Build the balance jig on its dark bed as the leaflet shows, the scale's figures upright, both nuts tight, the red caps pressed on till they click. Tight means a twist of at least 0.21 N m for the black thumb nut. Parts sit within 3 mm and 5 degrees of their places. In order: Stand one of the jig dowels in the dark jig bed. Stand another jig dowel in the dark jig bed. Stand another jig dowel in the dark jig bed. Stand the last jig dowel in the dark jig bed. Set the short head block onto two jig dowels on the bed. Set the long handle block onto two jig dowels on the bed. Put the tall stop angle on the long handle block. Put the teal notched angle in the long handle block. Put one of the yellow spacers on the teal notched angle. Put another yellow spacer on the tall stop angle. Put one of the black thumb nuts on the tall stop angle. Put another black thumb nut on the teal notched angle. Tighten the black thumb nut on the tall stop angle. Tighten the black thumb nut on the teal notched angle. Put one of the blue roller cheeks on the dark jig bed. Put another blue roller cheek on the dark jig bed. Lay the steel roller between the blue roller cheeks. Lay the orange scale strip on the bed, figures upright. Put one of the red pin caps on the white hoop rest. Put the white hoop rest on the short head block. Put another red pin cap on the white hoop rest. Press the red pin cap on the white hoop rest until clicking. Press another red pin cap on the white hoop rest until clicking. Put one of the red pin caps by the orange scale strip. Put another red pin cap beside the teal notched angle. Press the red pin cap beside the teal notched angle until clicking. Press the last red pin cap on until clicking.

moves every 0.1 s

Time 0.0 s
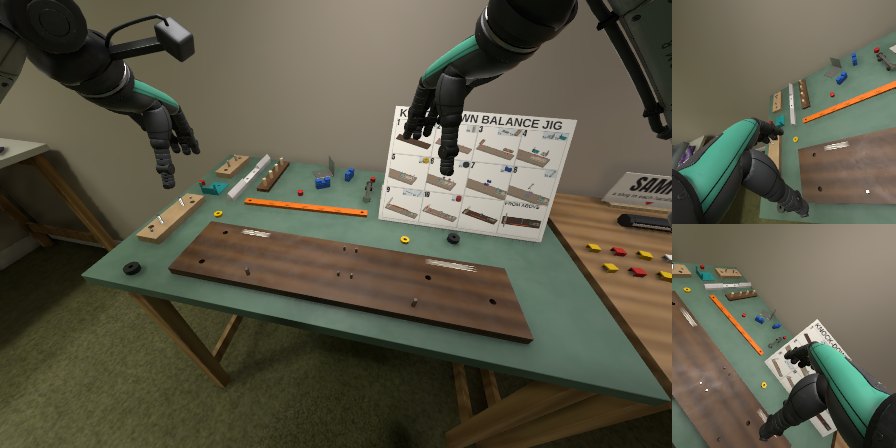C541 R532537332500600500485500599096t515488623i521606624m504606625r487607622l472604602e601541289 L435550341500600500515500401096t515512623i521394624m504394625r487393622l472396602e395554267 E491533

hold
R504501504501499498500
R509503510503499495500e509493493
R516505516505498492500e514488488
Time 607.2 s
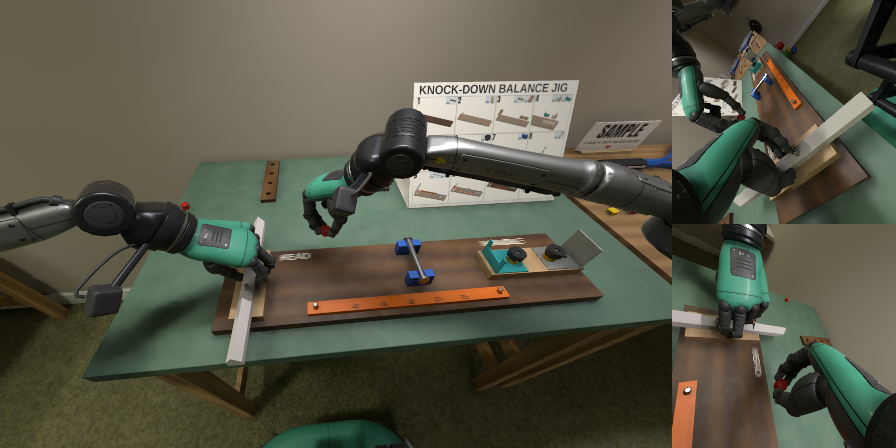C545 R495585326500600501416500554009t515534624i523558625m506559625r489542556l478542551e597543290 L461597308501598519400503491021t515471624i523435625m506435626r490457556l478458551e375539244 E495538

Lt500502500i500497500m500497500
Lt500506500i500495500m500494500r500502503l500502503
Li500495500r500503504l500501503
Lr500502507l501502506
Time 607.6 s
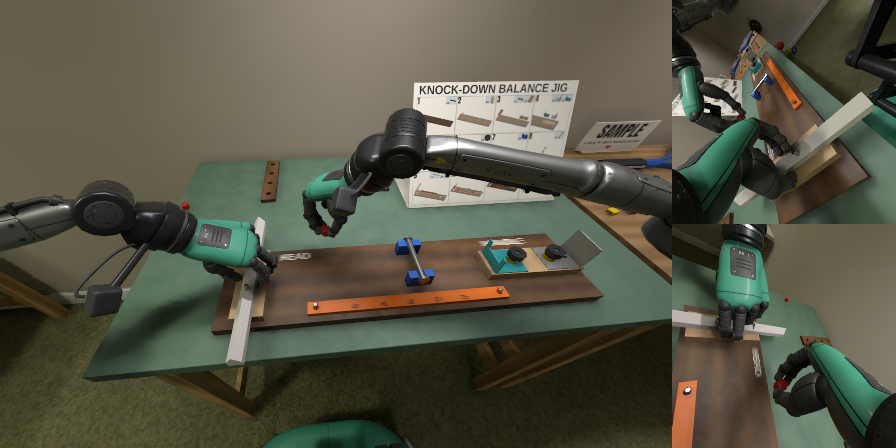C545 R495585326500600501416500554009t515534624i523558625m506559625r489542556l478542551e597543290 L461597308501598519400503491030t515476624i523431625m506430626r490459558l478459553e375539244 E495538

Ll500500504
Li501499500r500500504l500500503
Lr500500502l500500502
Lr500500502
Lr500500502l501501502
hold
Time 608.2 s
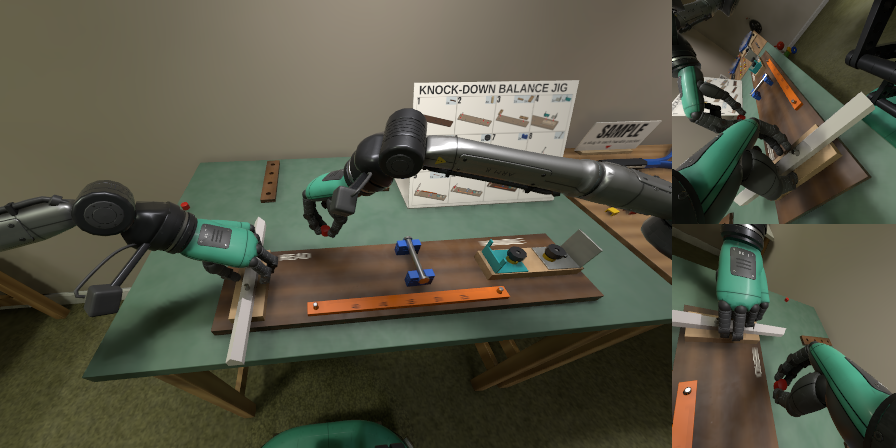C545 R495585326500600501416500554009t515534624i523558625m506559625r489542556l478542551e597543290 L461597308501598519400503491034t515477624i524428625m506429626r490459565l478460558e375539244 E495538

hold
L500495499
L500490499
L500485500
L500483500
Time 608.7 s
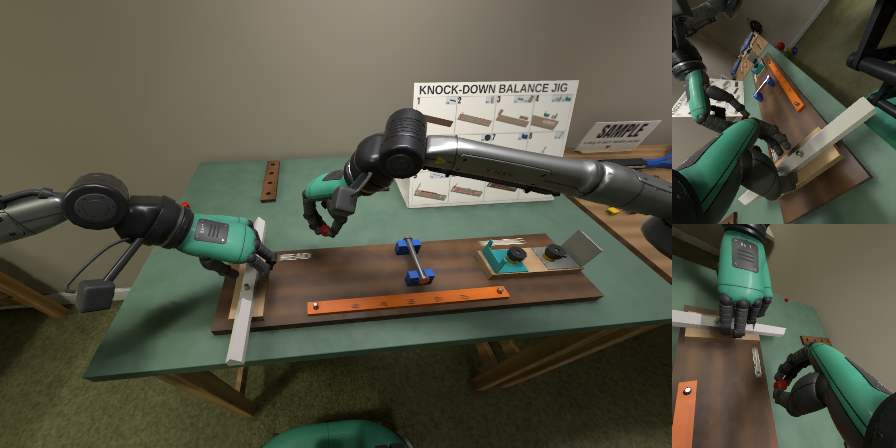C545 R495585326500600501416500554009t515534624i523558625m506559625r489542556l478542551e597543290 L461593308501598519400503491034t515477624i524428625m506429626r490460566l479461559e375538243 E495538

L500481500
L500481500
L500485499
L501490499
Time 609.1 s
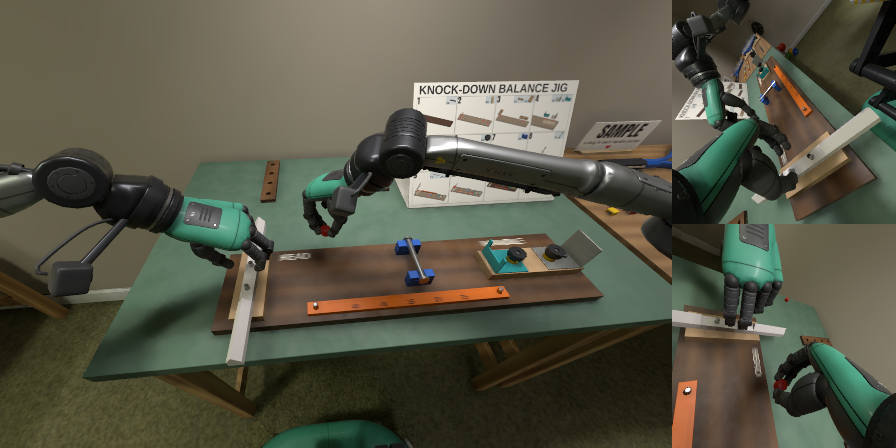C545 R495585326500600501416500554009t515534624i523558625m506559625r489542556l478542551e597543290 L461587308501598519400503491034t515477624i524428625m506429626r490460566l479461559e375536243 E495538

L500495500
L500498500
hold
hold
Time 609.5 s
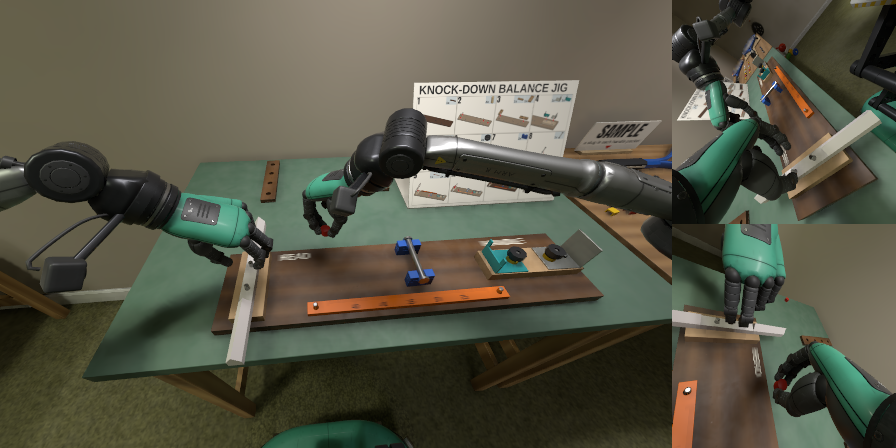C545 R495585326500600501416500554009t515534624i523558625m506559625r489542556l478542551e597543290 L461585307501598519400503491034t515477624i524428625m506429626r490460566l479461559e375536243 E495538

L493500506499496500500
L485500513498492500500i500501500e500496498
L478499519497489499500
L474499522496487499500m500501499
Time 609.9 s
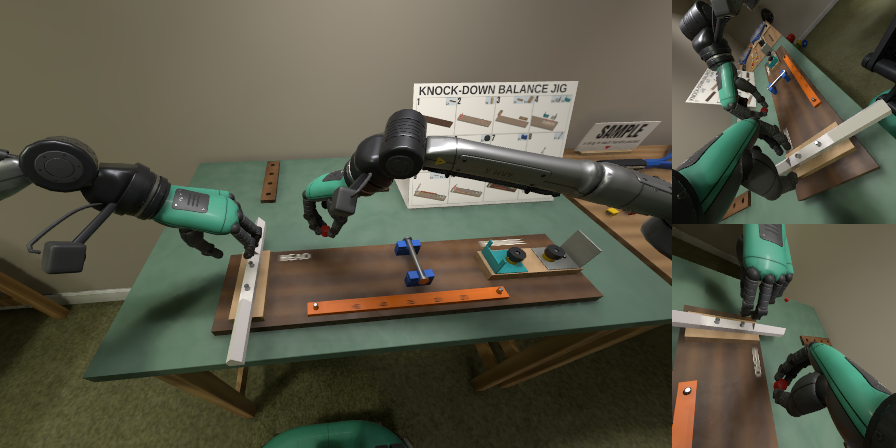C545 R495585326500600501416500554009t515534624i523558625m506559625r489542556l478542551e597543290 L454585313500599515402503479033t515477624i524429625m506429626r490460566l479461559e374535242 E495538

L471501525495485499500
L469501527495484499500
L469500527496484499500
L469499527496484499500m500499500
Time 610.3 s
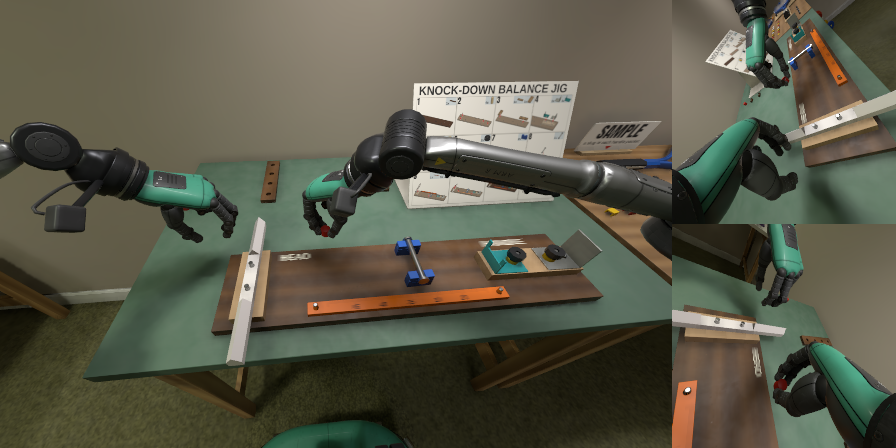C545 R495585326500600501416500554009t515534624i523558625m506559625r489542556l478542551e597543290 L441585324499600508410502457033t515477624i524429625m506430625r490460566l479461559e374536242 E495538

L470499527496484499500t501496500i499502500m500501500r500500499
L470500527496484500500t500499500i500501500m500500501r500501500
L470502527496485500500t501497500i500502500m500501500r500500499
L470503528497485500500t500501500i500499500r500500501
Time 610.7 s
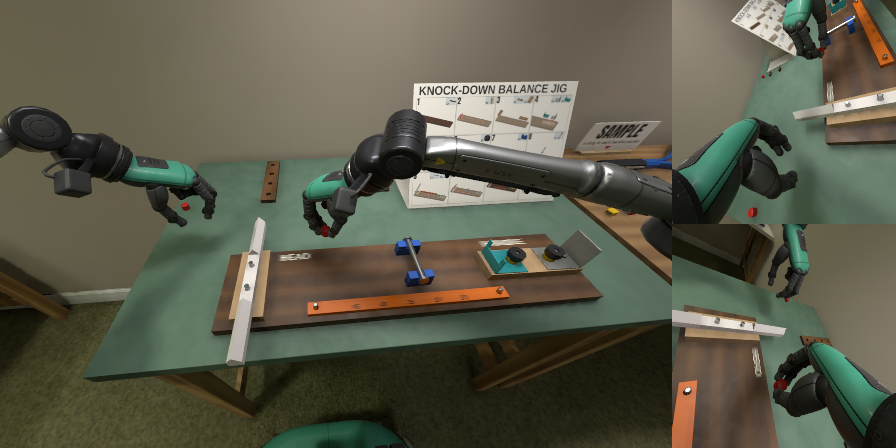C545 R495585326500600501416500554009t515534624i523558625m506559625r489542556l478542551e597543290 L428586336499600501422500437029t515475624i524431625m506430625r490460565l479461559e375536245 E495538

L471505529499485500500e504497510
L473508530500485500500i500499500
L475509530501485500500
L475510530500485500500
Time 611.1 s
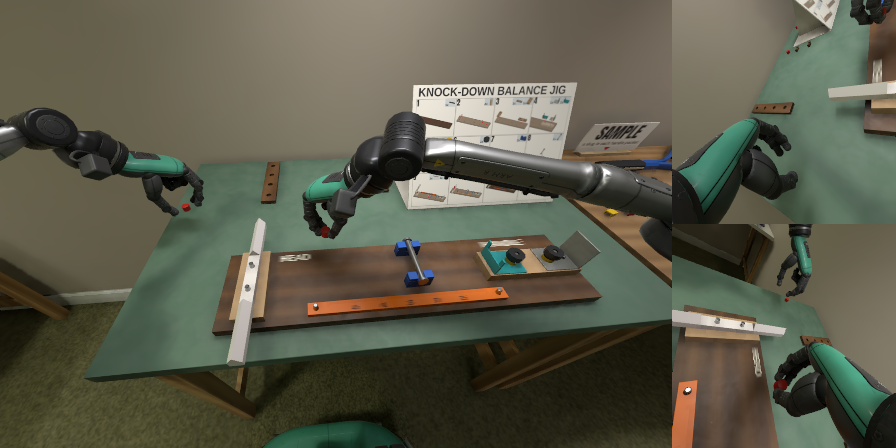C545 R495586326500600501416500554009t515534624i523558625m506559625r489542556l478542551e597543290 L417590348500600500438500422031t515476624i524430625m506430625r490460566l479461559e377536250 E495538

L475510531501485501500
L474510531501485501500
L474510530501486501500
L475510529501486500500e511501519
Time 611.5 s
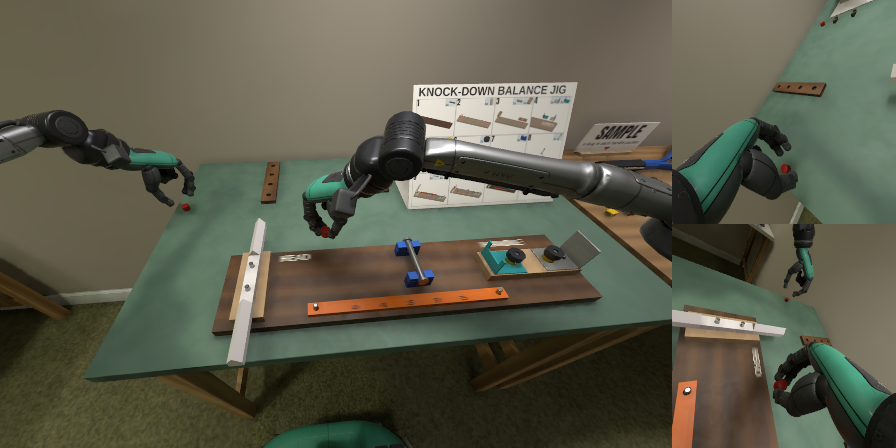C545 R495586326500600501416500554009t515534624i523558625m506559625r489542556l478542551e597543290 L407594360500600499453499412031t515476624i524430625m506430625r490460566l479461559e381538257 E495538

L480512526501488500500
L485514520501491501500
L492516511501495501500
L497515503
